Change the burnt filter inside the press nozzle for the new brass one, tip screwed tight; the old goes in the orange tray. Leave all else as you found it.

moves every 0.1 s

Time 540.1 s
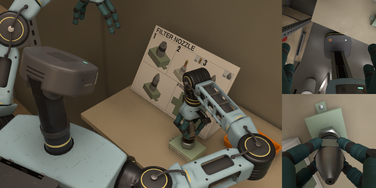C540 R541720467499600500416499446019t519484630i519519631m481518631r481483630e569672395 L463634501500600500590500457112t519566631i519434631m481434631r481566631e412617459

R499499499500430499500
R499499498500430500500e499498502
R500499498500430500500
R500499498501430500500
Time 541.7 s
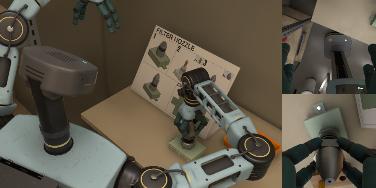C540 R541720466500600500588500548019t519483630i519519631m481517631r481483630e568672395 L463634501500600500590500457112t519566631i519434631m481434631r481566631e411617459

R500499499500430500500
R500499500500431500500
R500499500500434500500e499498500
R500499500500441500500t499521491i501467483m501469483r501531483
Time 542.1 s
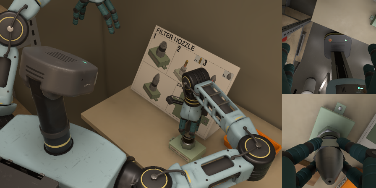C540 R541720466500600500532499595019t519483630i519519631m481517631r481483630e569672395 L463634501500600500590500457112t519566631i519434631m481434631r481566631e411617459

R500499500500458500500t500507498i500488496m500488496r500511496
Rt500499500i500501500m500501500r500499500
Rt500497500i500503500m500503500r500497500
Rt500496500i500505500m500505500r500496500
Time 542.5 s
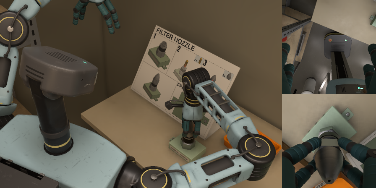C540 R541720467500600500504500600025t519480631i519521631m481520631r481479631e569672395 L463634501500600500590500457112t519566631i519434631m481434631r481566631e411617459

Rt499491500i500509500m500510500r500492500
Rt499490500r500491500
Rt499493500i500504500m500506500r500494500
Rt500498500m500502500r500498500
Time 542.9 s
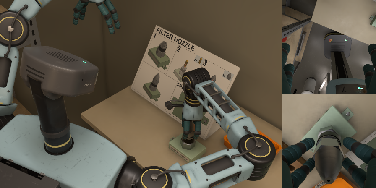C540 R541720467500600500504500600041t518471631i519529631m481528631r481471631e569672395 L464634501500600500590500457112t519566631i519434631m481434631r481566631e411617459

hold
R499499499500503500500
R499499499500523500500
R499499499500545500500
R499499499500562500500
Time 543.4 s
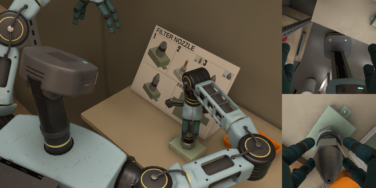C540 R541720467500600500523500597041t519472631i519528631m481528631r481472631e569672395 L463634501500600500590500457112t519566631i519434631m481434631r481566631e411617459

R499499499500568500500
R499499499500570500500
R499500499500570500500e499498501
R499500499500570500500
